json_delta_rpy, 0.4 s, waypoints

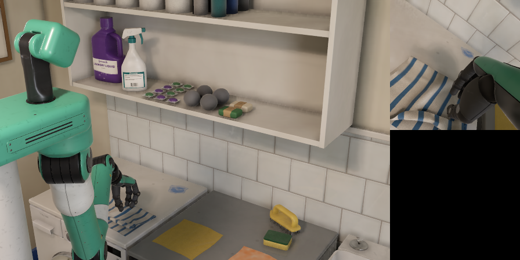R 590 321 71, -2 0 -100, 100 0 -2, 23, tips 22 35 153, 30 78 155, 6 80 155. Camera -658 -972 1124, 74 55 -38, 59 -81 -1

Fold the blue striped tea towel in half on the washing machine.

{"arm": {"position": {"x": 6.6, "y": -22.0, "z": -2.5}, "rotation": {"roll": -0.2, "pitch": 0.3, "yaw": 0.7}, "grip": 0.09, "thumb": {"thumb_x": 0.0, "thumb_y": 6.0, "thumb_z": -2.0}, "index": {"index_x": 0.0, "index_y": -3.5, "index_z": -1.1}, "middle": {"middle_x": 0.0, "middle_y": -3.9, "middle_z": -1.5}}}
